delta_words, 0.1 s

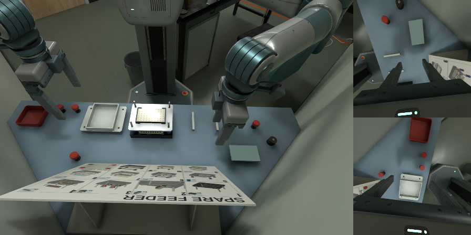R -340 450 372, 1 100 0, 2 0 100, 128. L 140 474 275, -1 100 0, -2 0 -100, 71. Base. Camera 578, 2 83 56, 100 -2 0

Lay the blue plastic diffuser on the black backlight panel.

R right 0 tipaway 0 open 1 L right 66 down 13 near 24 tipaway 0 B500500500
